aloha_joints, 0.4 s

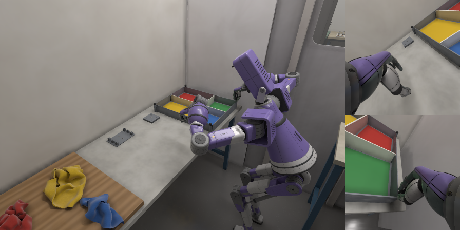R joints 91 107 -69 123 61 -52 57, 408 -474 884, 1 0 -100, 90 -43 1, 10, tips 16 35 123, 21 59 125, 3 60 126, -12 53 122. L joints 108 55 -60 124 59 -93 61, 514 183 963, 0 0 -100, -100 -1 0, 39, tips 15 -10 124, 15 -84 125, 6 -44 74, -10 -40 66. Torso joints 332. Base. Camera -117 1202 1760, 50 -69 -52, -82 -58 -2
[1.892, 0.964, -1.051, 2.161, 1.036, -1.615, 1.059, 0.41, 0.015, -0.010, 0.124, 0.015, -0.084, 0.125, 0.006, -0.044, 0.074, -0.010, -0.040, 0.066, 1.583, 1.875, -1.204, 2.147, 1.064, -0.903, 0.992, 0.10, 0.016, 0.035, 0.123, 0.021, 0.059, 0.125, 0.003, 0.060, 0.126, -0.012, 0.053, 0.122, 0.332, 0.000, 0.000, 0.000]

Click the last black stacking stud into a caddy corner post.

[1.895, 0.959, -1.051, 2.158, 1.036, -1.618, 1.059, 0.41, 0.015, -0.009, 0.124, 0.015, -0.083, 0.125, 0.006, -0.044, 0.074, -0.010, -0.040, 0.066, 1.575, 1.870, -1.218, 2.145, 1.052, -0.895, 1.001, 0.00, 0.018, 0.059, 0.113, 0.020, 0.043, 0.119, 0.004, 0.050, 0.122, -0.012, 0.054, 0.122, 0.332, 0.000, 0.000, 0.000]
